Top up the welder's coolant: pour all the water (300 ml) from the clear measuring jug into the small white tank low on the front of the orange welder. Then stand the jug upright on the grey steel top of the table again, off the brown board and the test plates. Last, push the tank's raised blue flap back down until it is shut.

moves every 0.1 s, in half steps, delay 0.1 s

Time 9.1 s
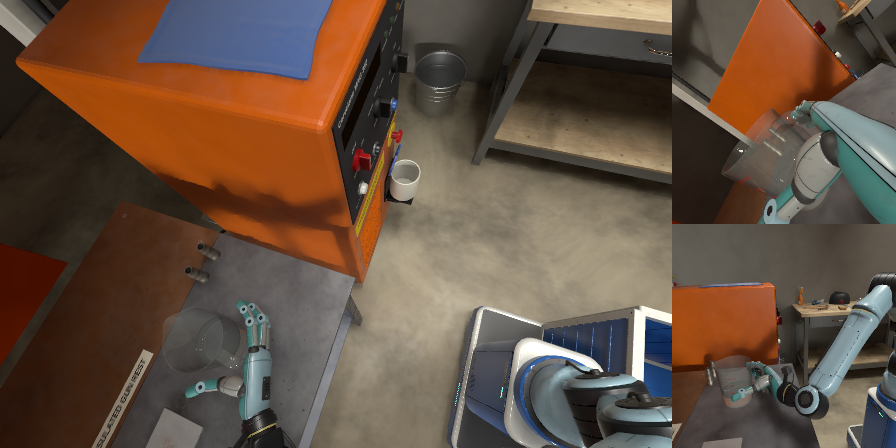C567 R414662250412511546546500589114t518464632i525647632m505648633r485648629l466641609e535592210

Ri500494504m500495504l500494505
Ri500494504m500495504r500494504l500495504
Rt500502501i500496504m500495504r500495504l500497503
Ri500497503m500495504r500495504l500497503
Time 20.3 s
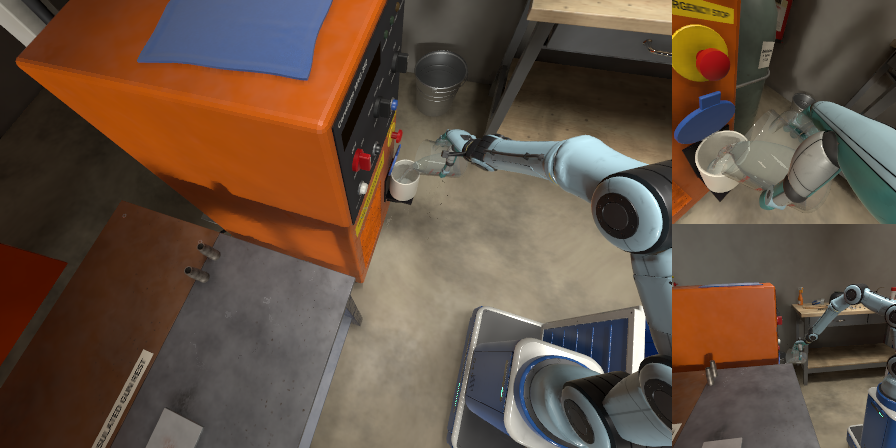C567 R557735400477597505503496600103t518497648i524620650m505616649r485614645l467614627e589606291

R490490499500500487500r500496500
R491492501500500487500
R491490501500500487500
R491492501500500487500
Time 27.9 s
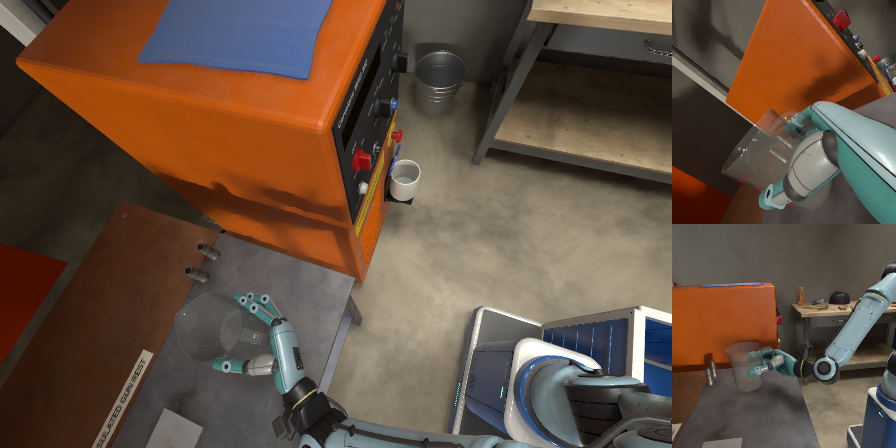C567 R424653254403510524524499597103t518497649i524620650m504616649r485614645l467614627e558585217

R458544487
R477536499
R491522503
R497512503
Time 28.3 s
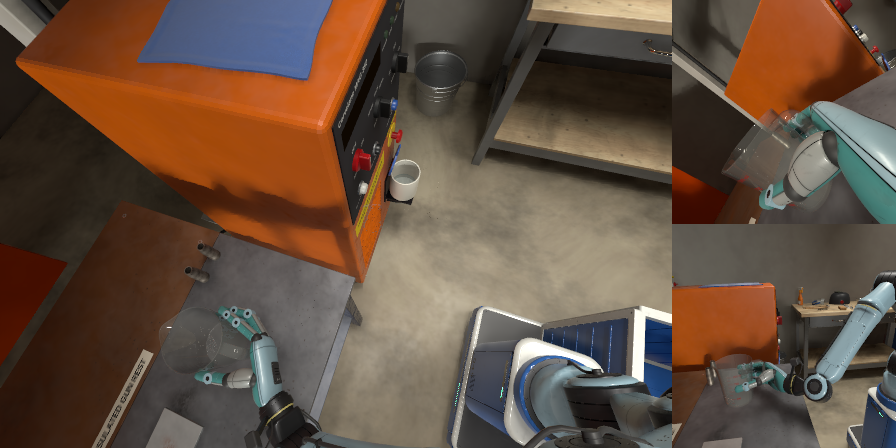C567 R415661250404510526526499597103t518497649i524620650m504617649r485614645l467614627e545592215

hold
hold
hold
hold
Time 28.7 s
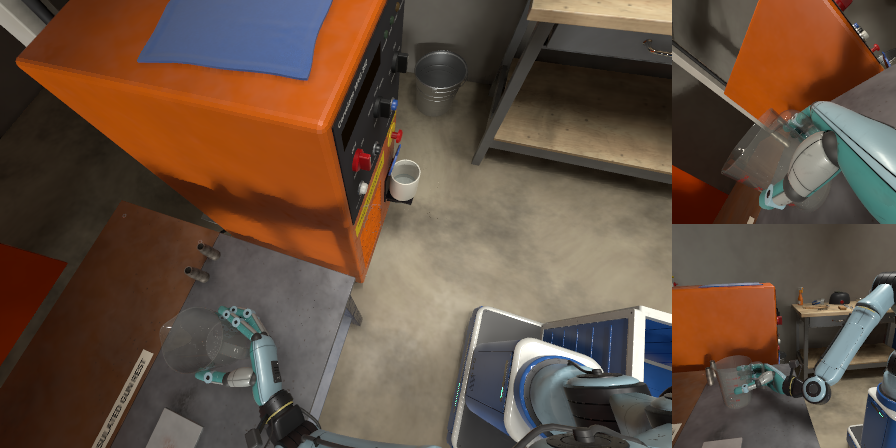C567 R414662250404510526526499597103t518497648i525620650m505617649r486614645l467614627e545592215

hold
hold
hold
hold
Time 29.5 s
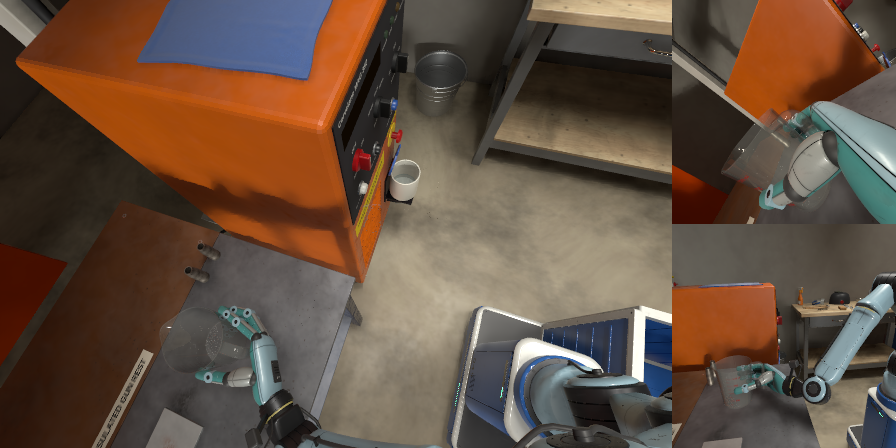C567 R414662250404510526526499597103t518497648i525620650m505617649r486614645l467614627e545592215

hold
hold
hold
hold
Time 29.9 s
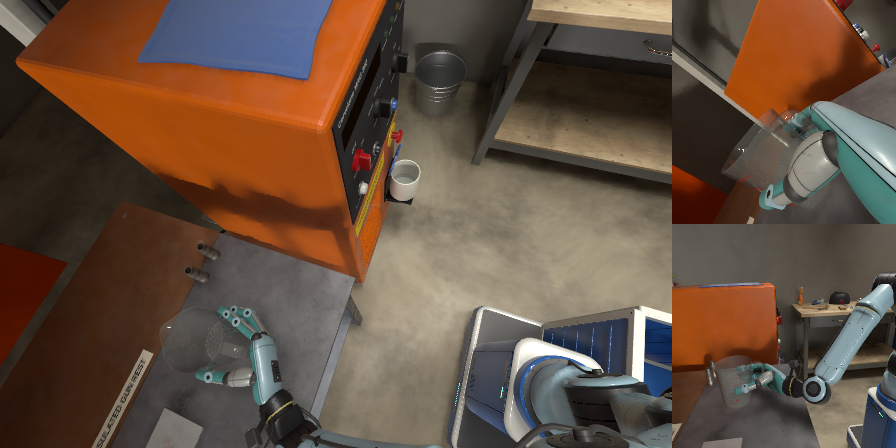C567 R414662250404510526526499597103t518497648i525620650m505617649r486614645l467614627e545592215

hold
hold
Rt498528501i500493502m501486500r500496500
Rt499513501i500497501m500493500r500498500
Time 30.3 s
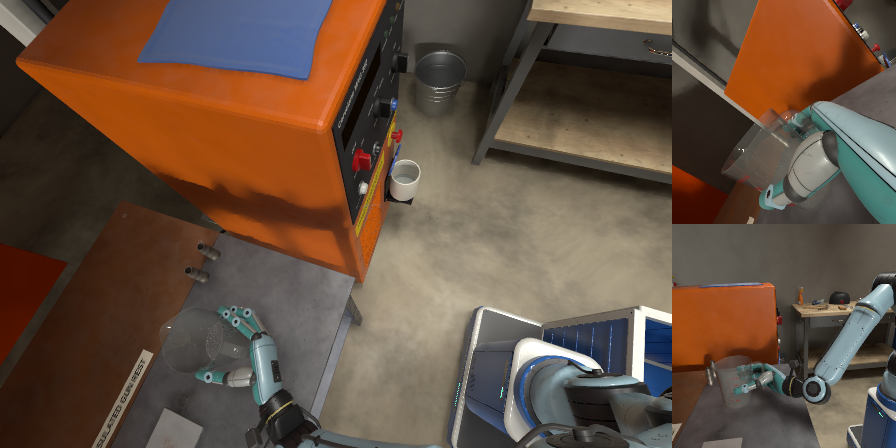C567 R414662250404510526526499597103t518497648i525620650m505617649r486614645l467614627e545592215

Rt500499500i500499500m499500500r500501500
Ri500499500m500501500l500501500
Ri499500500r500501500
Rt500502501i500502500m500502500r500501500l500502499
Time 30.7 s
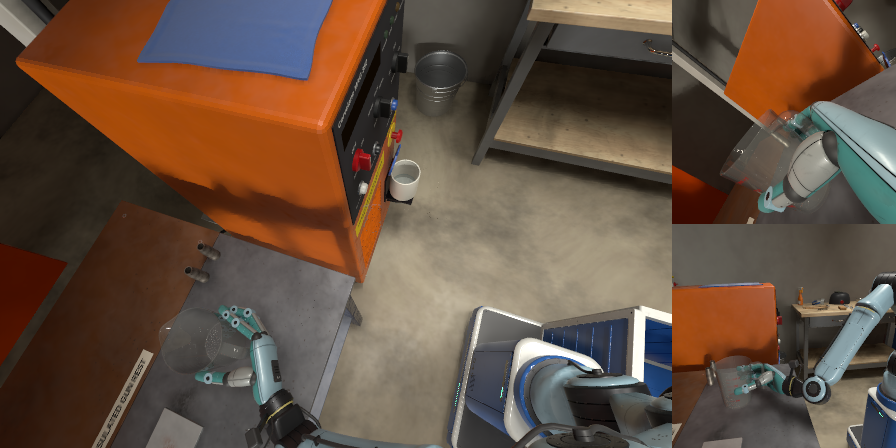C567 R414662250404510526526499597108t518493648i525620650m504617649r486615645l467614627e545592215

Rt499501501i500503499m500503500r500503500l500503498
Rt499496499i500506497m500507500r500507500l499507497
Rt499490497i500507495m500509498r500511498l499510495
Rt500487495i500513491m500510496r500513496l499515491
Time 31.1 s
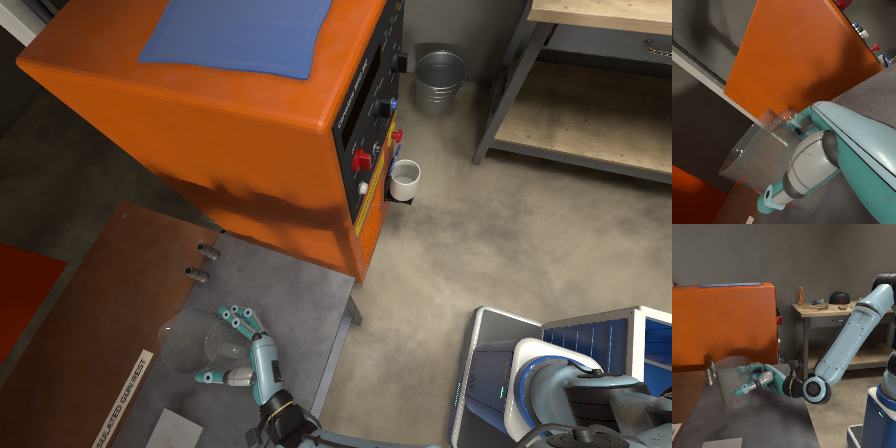C567 R414662250404510526526499597114t518491648i525623649m505623649r485621645l467617626e545592215

Rt500487494i500511492m500511494r500510495l500510494
Rt500488493i500515491m500511493r500511493l500512492
Rt501489494i500513492m500511493r500511493l500509493
R500500500t498490494i500512491m500510493r500511492l499510491
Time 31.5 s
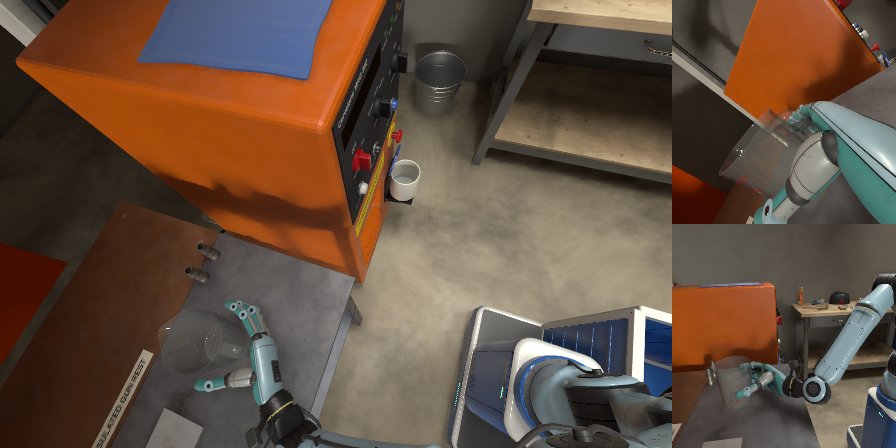C567 R414662250404510526526499597114t518476641i525637639m505635643r485634639l467629618e545592215

Rt499492494i500509492m500509493r500510492l498512489
Rt500495496i500504496
Ri500501500
R509498499t500499498i500498502
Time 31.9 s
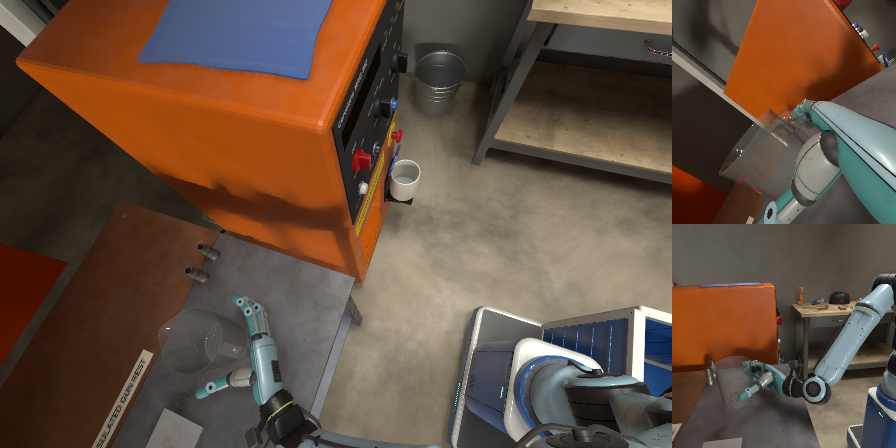C567 R414662250404510526526499597114t518465634i525650629m505647634r485647629l466642607e545592215

R522498496i500497502
R547494490i500498502
R576494484i500499501
R601490479
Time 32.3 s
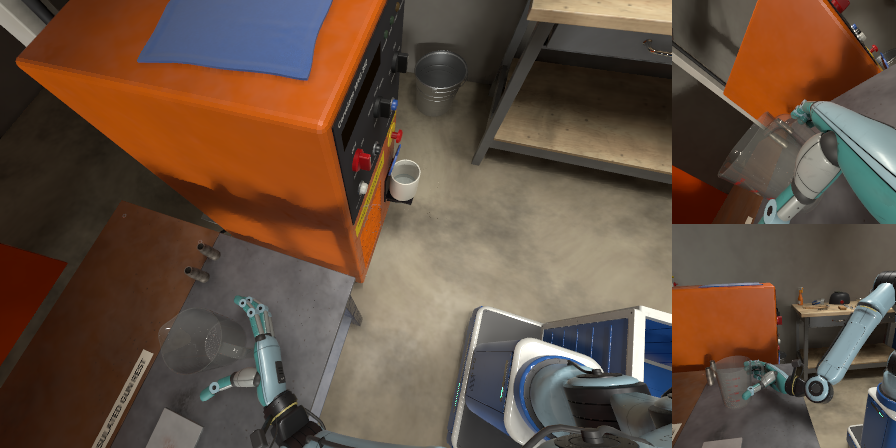C567 R417662250404510526526499597114t518463632i525648632m505648633r485648629l465644605e548591215

R617488476
R625488475503500499500
R631488476505498497500
R639490485515490492500
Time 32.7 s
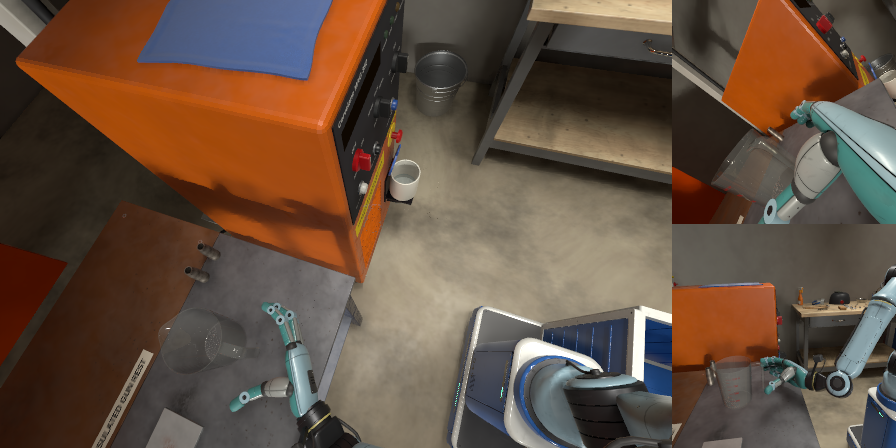C567 R438660245404510525525498597114t518464632i525647632m505648633r485648629l465644605e565584214

R647492500532482485500
R651500527543476476500
R646510555549476471500
R635522583548482469500
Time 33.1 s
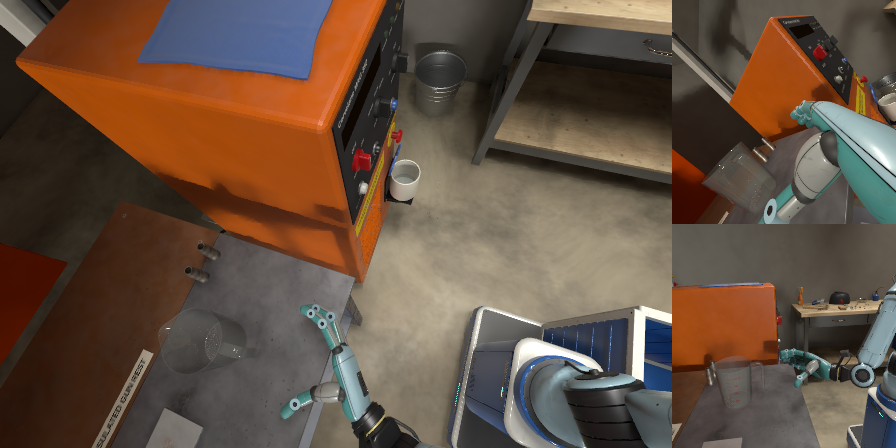C567 R462659246403516518515480597114t518464632i525647632m505648633r485648629l465644605e587579219

R623534602544488468500
R611538613539494468500
R601542618532498470500
R591546617528500471500
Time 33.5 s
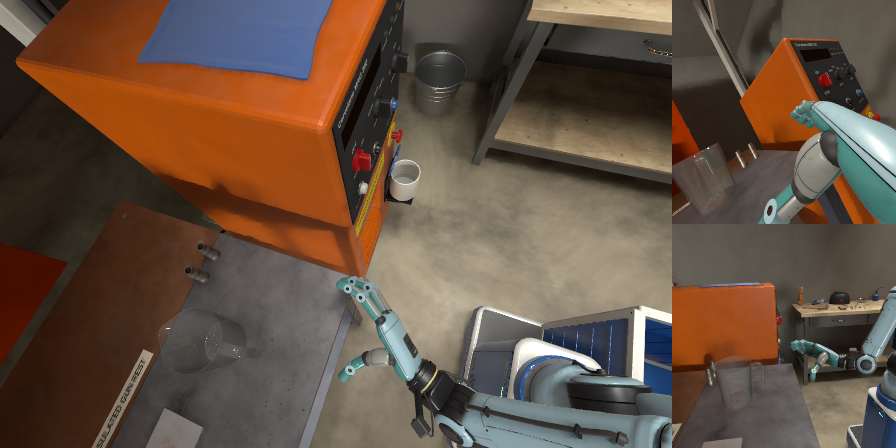C567 R482665262406530516501455589114t518464632i525647632m505648633r485648629l465644605e601578222

R583546616524500472500
R575548616521500473500e498500508
R570548617519500473500
R568552616519500473500
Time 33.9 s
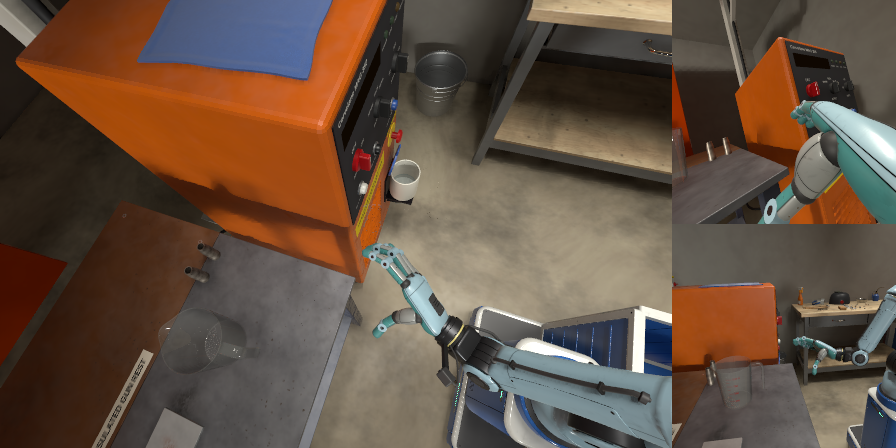C567 R494672279410540519493444583114t518464632i525647632m505648633r485648629l465644605e604578222

R568554618517500472500
R567558620515500471500
R566560624513498471500
R569564627512496468500
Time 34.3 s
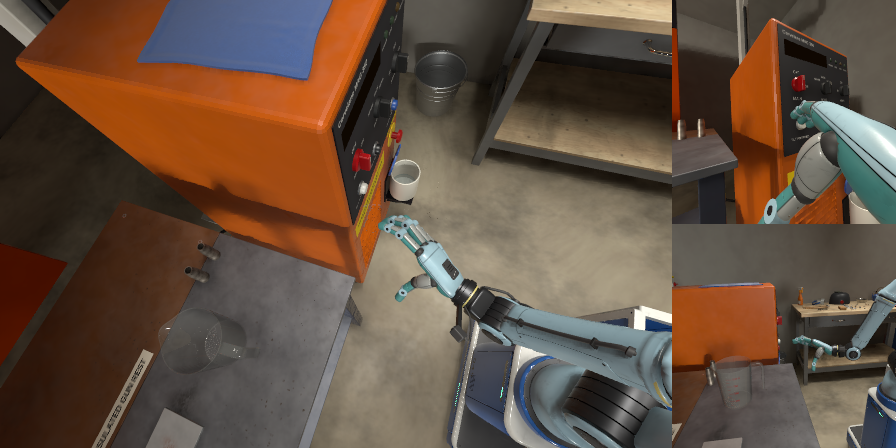C567 R506682298418552523482438577114t518464632i525647632m505648633r485648629l465644605e599579227

R570566631511494466500
R569570633511492464500
R569572633511490464500
R569574633510490463500
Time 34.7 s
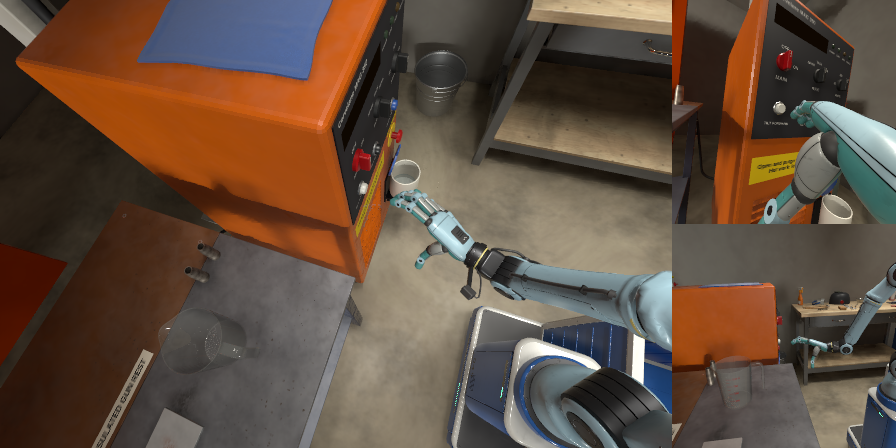C567 R519695322429567523465438571114t518464632i525647632m505648633r485648629l465644605e595582246

R570574631508488463500
R568574631508486463500
R567574632508484463500
R565576632508482463500
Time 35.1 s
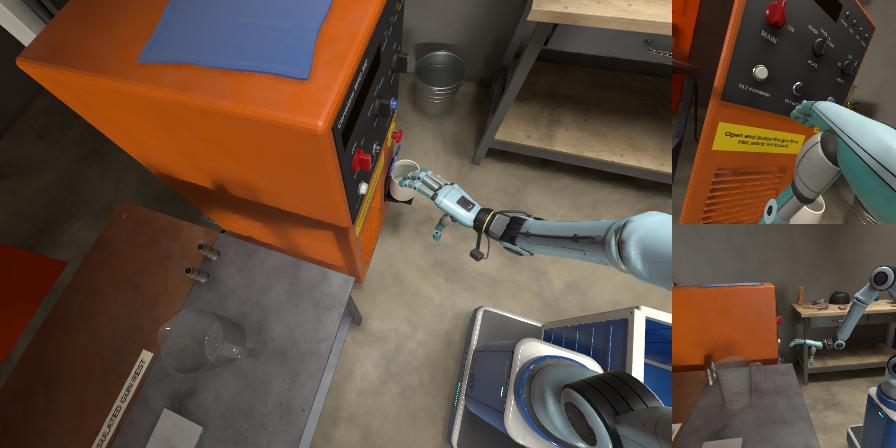C567 R531708344443579521447445564114t518464632i525647632m505648633r485648629l465644605e596587265

R563576631509480465500
R562574631509478465500
R556568621510480469500
R550558606508482473500
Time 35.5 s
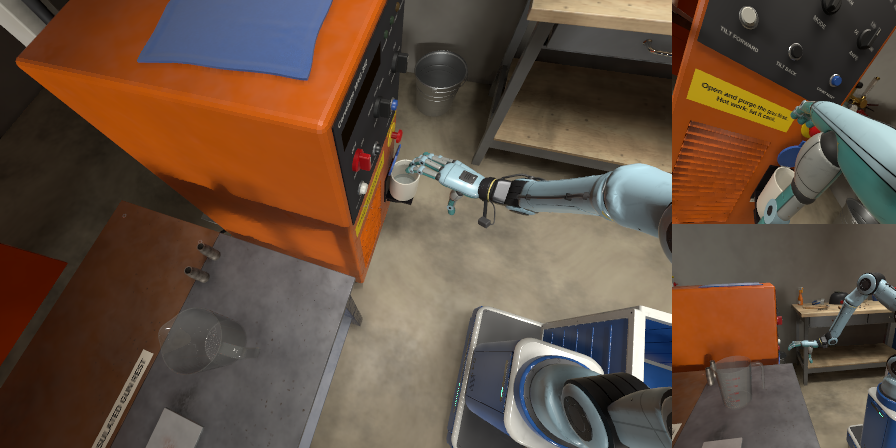C567 R542721365457589519429455554114t518464632i525647632m505648633r485648629l465644605e598595284

R538544579507486479500
R524530556507490485500
R513516531
hold
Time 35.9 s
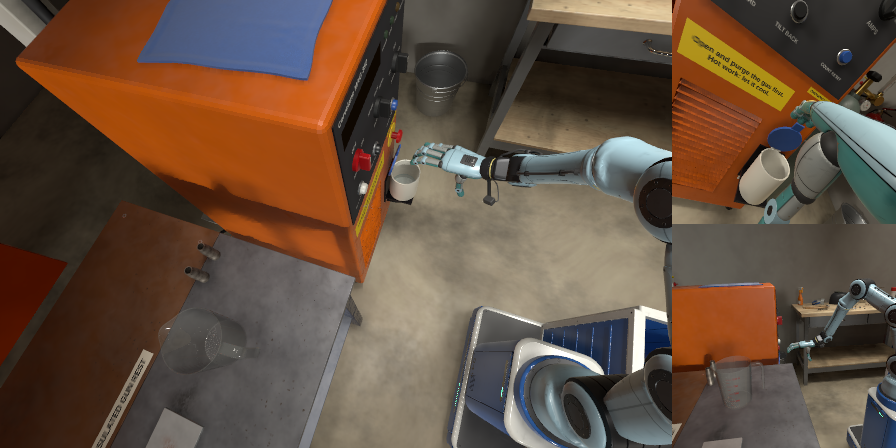C567 R548728377466592518421461547114t518464632i525647632m505648633r485648629l465644605e600600292

hold
hold
hold
Ri500499501
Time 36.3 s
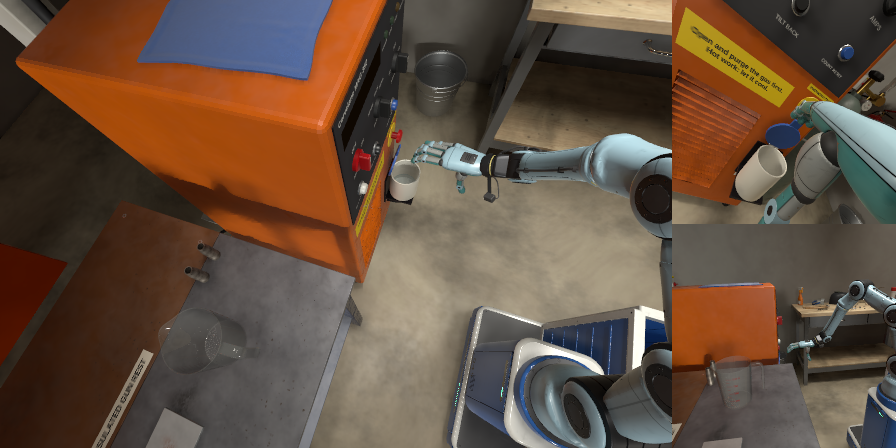C567 R549729379467592519420462546114t518464632i525647632m505648633r485648629l465644605e600601293

Rt500504504i498495505m500485504r500494503
Rt501511510i496487511m500443500r499460509l501482514
Rt500517512i494484511m502416474r501415487l505441520
Rt499518510i495482510m503431458r502415455l509411490
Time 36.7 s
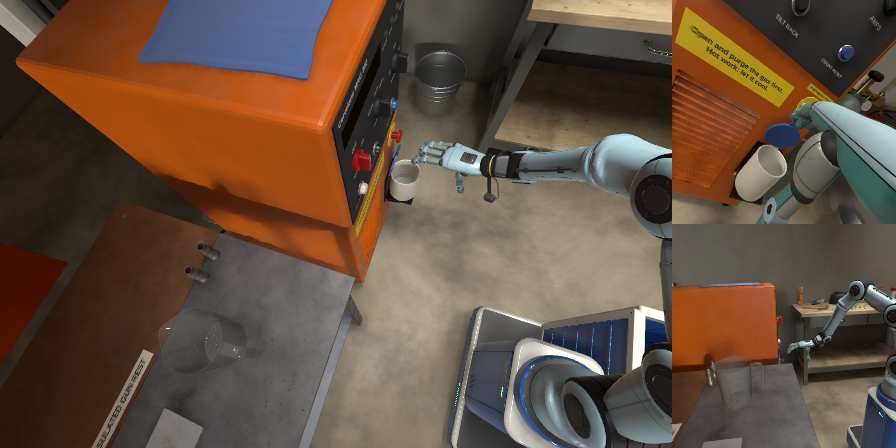C567 R549729379467592519420462546114t518469637i523642638m504622638r485633634l466639610e600601293

Rt501512505m504466459r503450445l507430453
Rt500506503r501485470l504469449
R500500500t500502501m500498492r501498491l501495474
Rm500499498r500500497
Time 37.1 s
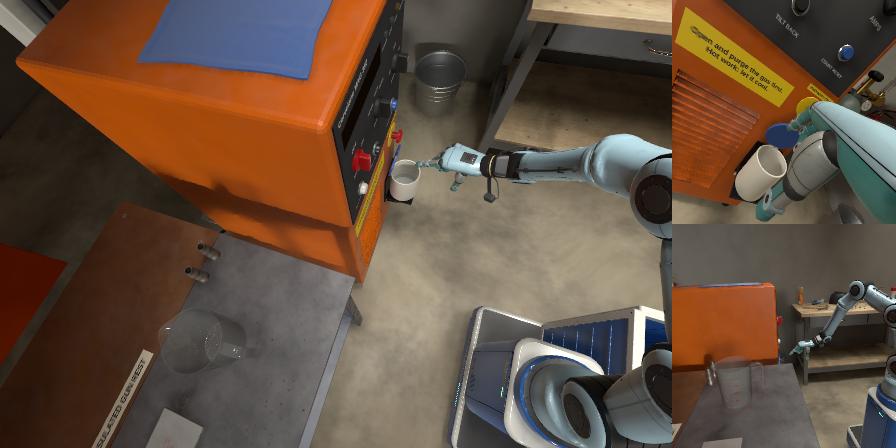C567 R549729379467592519420462546084t518486646i518624648m508552590r488547584l474547575e600601293

R497500501t500505502i500498501r501500495l501500498
R489500507498498499500i500497501
R478502516498494499500t500507502i500494502m500500498r500500497l500501498
R459504531500490500500t500501500i500498501m500500499r500500499l500500499
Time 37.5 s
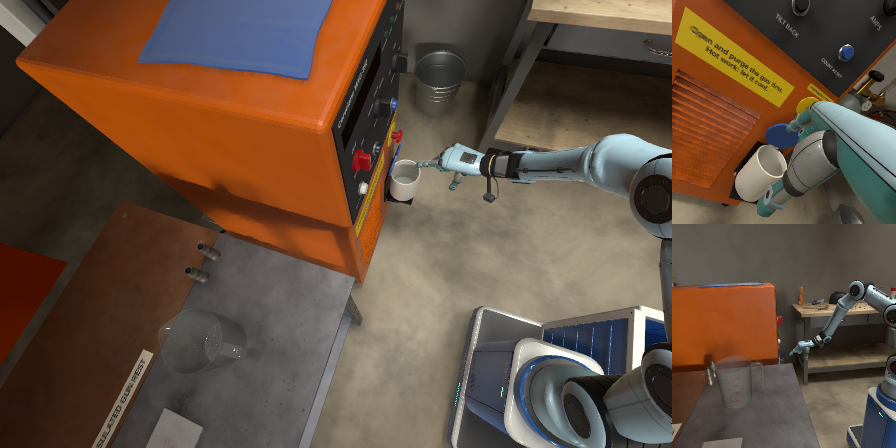C567 R548729380467592519420462546077t518491648i518621649m508552589r488547579l475546571e599601294

R443506541500486500500t500502501i500497501
R430506549500484500500t500510502i500489502m500500498r500501498l501500498
R425508552500482500500t500520503i500481503m500500496r500500496l501501497
R427512552500482500500t501524503i501477503
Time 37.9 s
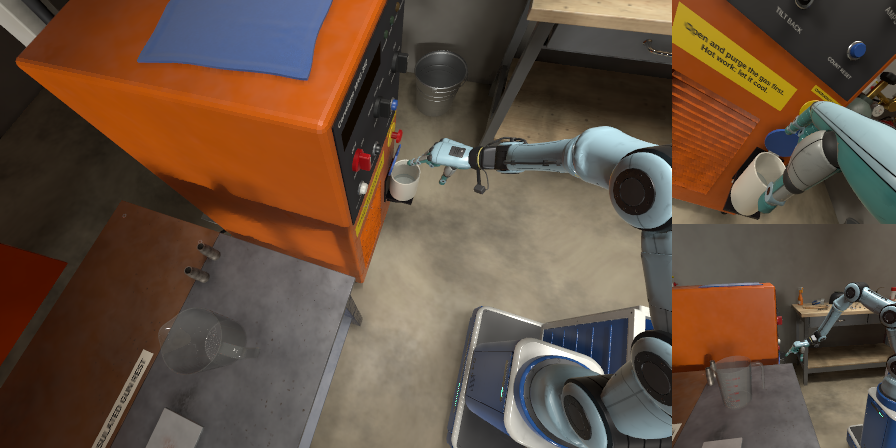C567 R539730387466593516416462539064t518499650i518611651m508552586r488548577l475547569e594606301

R436518545500484500500i501486501m500500496r500500497l501500497
R456528532t500480496i500520496m500500503r500500502l500499503
R476536517t499478497i499522497m500500505r500500504
R496536507t499480496i499519496l500500502
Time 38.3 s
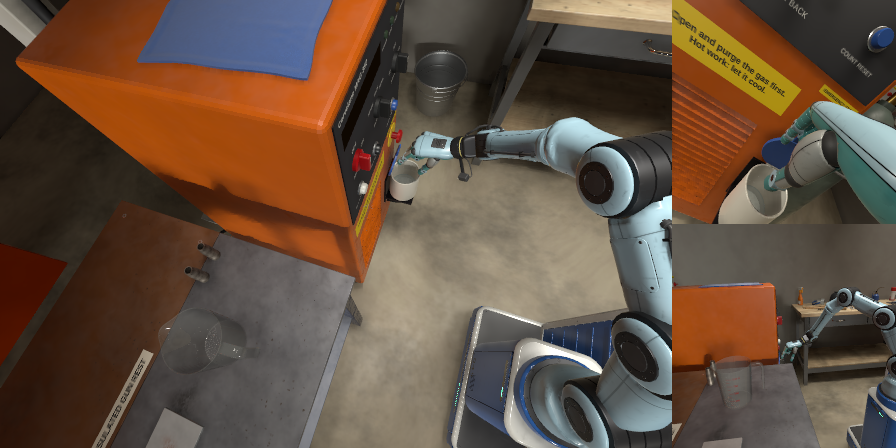C567 R529733394465593512413463532057t518505651i518608652m508552585r489547576l475547569e590613308

R513530500l500500501
R529520494t500497499l500500501
R542514492
R551508497i500504498
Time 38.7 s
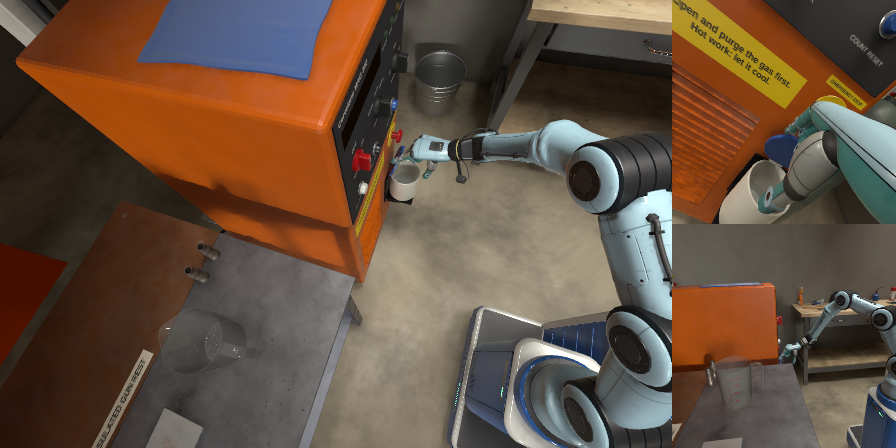C567 R531737394465593513413462532073t518493648i518615650m508552588r489548578l475546571e591615310

R557508505500500500500i500504498
R563508514i499503498
R565518514499498502500i499503498m499501501
R565528512501498503500i499503499
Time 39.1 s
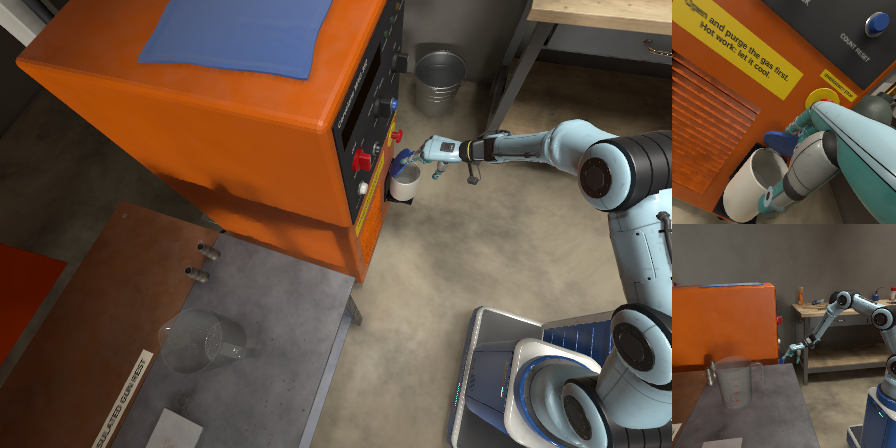C567 R539739394464592513413462532074t518492648i518616650m508552588r489548578l475546571e596615311

R561542507501498504500i500503499
R552554500
R542564494501500504500i500503499m501500500
R532564493
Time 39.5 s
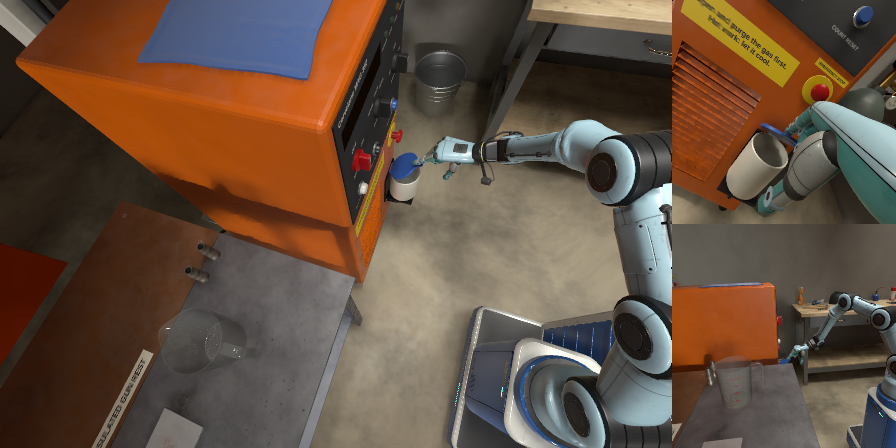C567 R549745395462592513414460531074t518492648i518615650m507552589r489548578l475546571e602620314

R523562495501500503500
R514552496501500503500
R509544497
R504534499
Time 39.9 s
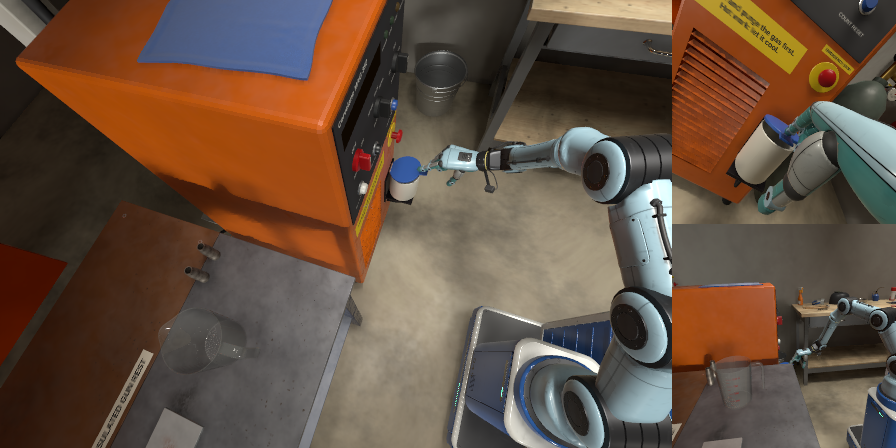C567 R554756394460591514414458530073t518492648i518615650m508552589r489548578l475546571e605629319

R502526501
R500522500
R500516500
R501512498i500504498
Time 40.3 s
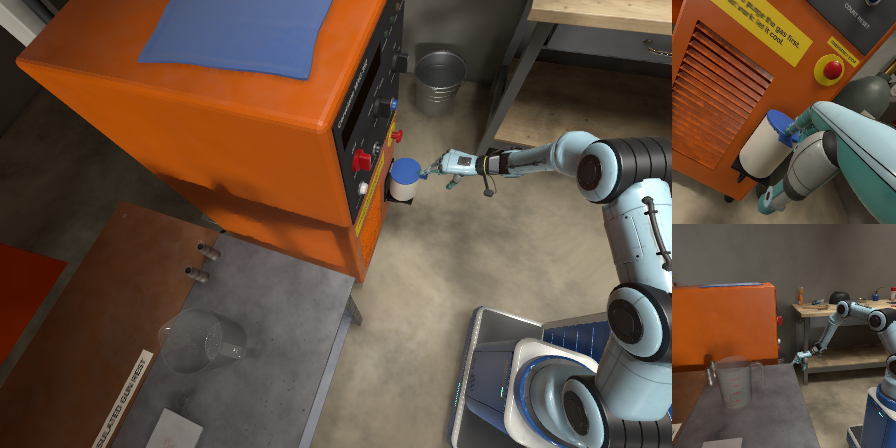C567 R554760394460591514415458530074t518492648i518615650m508552589r489548578l475546571e605631320

hold
Ri500503498
Ri500503498
Ri500503497
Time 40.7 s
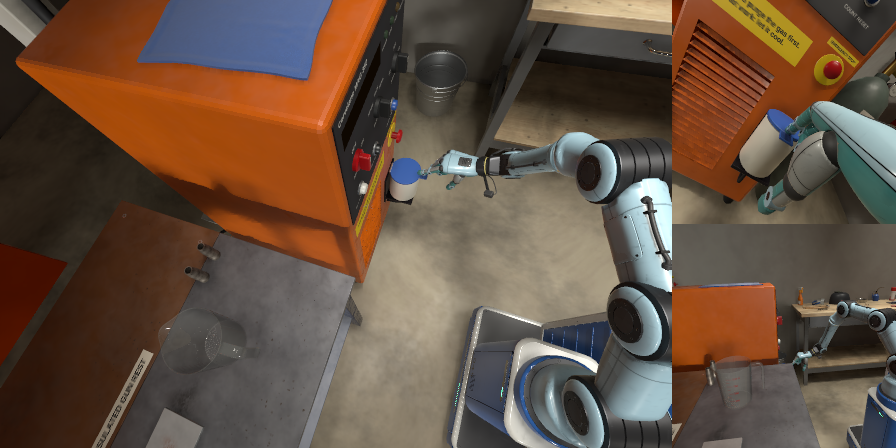C567 R555760394459590514415457530075t518492648i518617650m508552589r489548578l475546571e605632321

Rt500498500i500507497
R501496498t500495499i500509496
R503480497i500506498
R513450493i500503499
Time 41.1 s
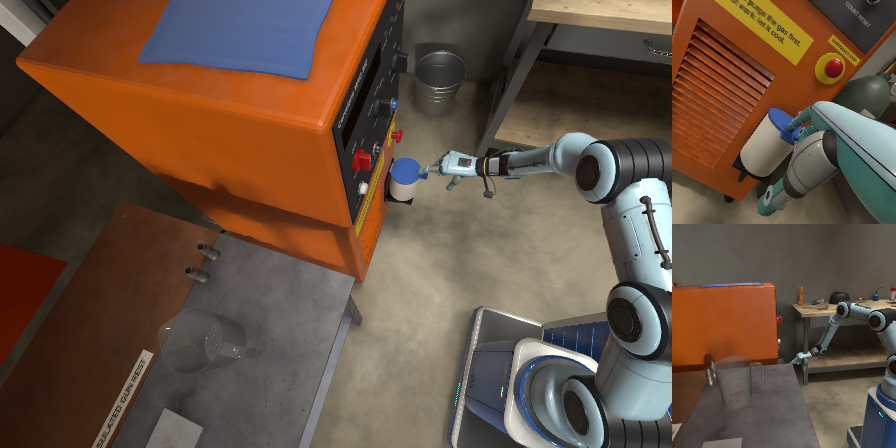C567 R555761394460591514415457530083t518489647i518626646m508552589r489548578l475546571e605632320

R524422489i500498502
R547402477
R566394462
R583394451499498497500i500498501
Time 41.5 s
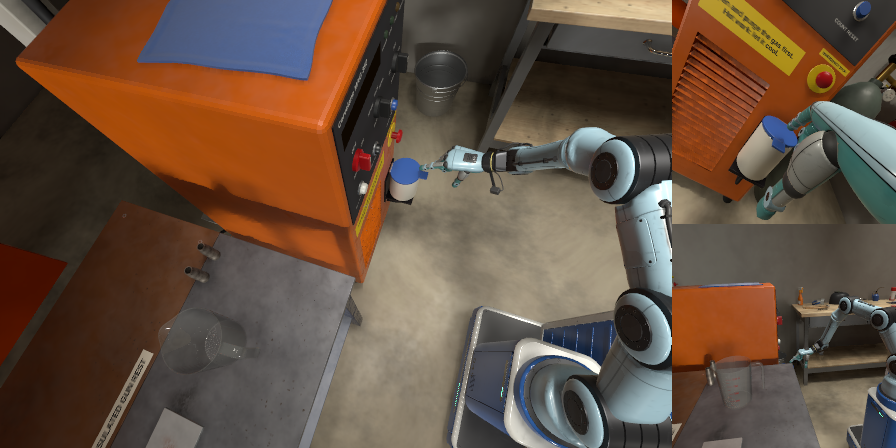C567 R559749392460591514415458531084t518488647i518625647m508552589r489548578l475546571e609620313

R588394446
R588402448
R580410452
R565430462
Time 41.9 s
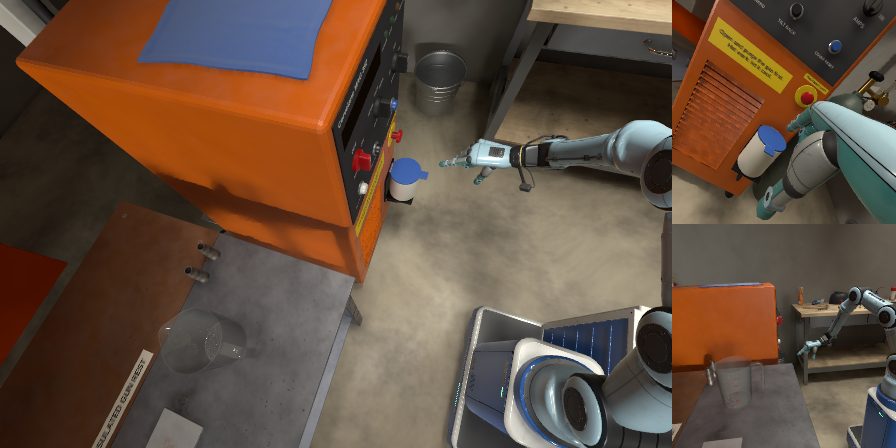C567 R572733384461591514414458530083t518487647i518623648m508552589r489548578l475546571e615609304

R544450472
R526472483
hold
R505496497498500499500
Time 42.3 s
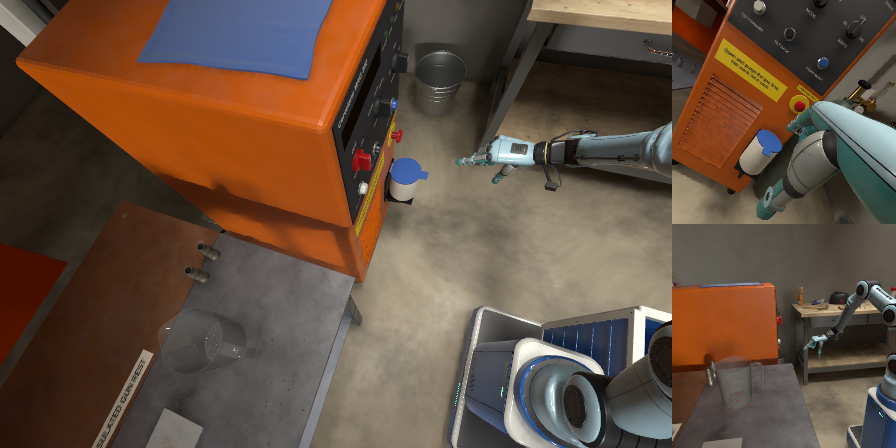C567 R580724379461591514414459530083t518487647i518623648m508552589r489548578l475546571e618601297

hold
hold
hold
hold
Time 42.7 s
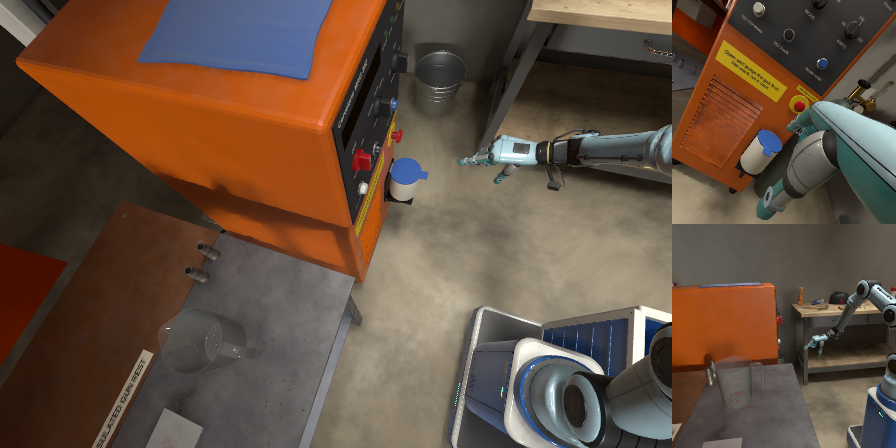C567 R581723378461591513414459530083t518487647i518623648m508552589r489548578l475546571e619601297

hold
hold
hold
hold
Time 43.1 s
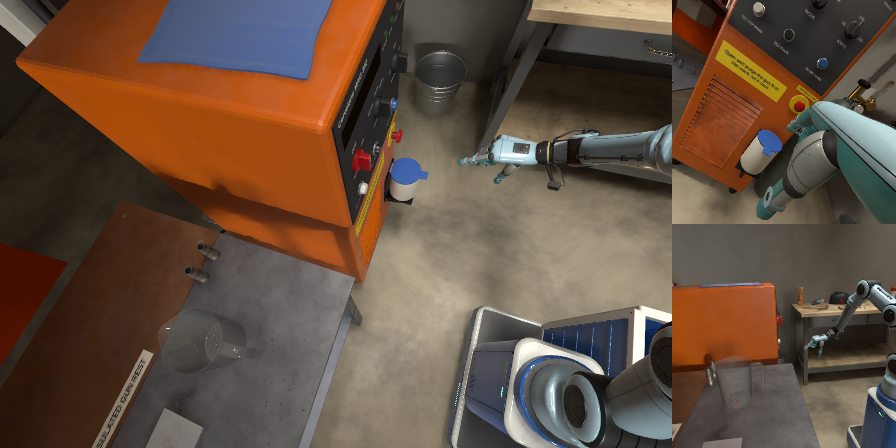C567 R581723378461591513414459530083t518487647i518623648m508552589r489548578l475546571e619601297

hold
hold
hold
hold
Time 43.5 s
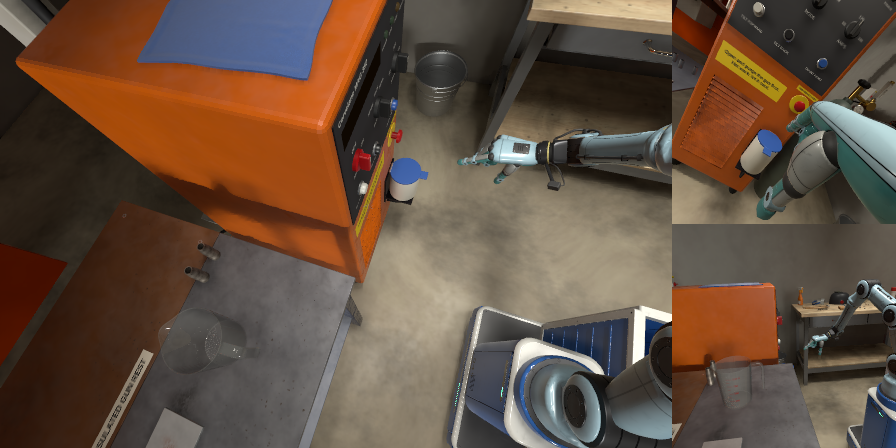C567 R581723378461591513414459530083t518487647i518623648m508552589r489548578l475546571e619601297

hold
hold
hold
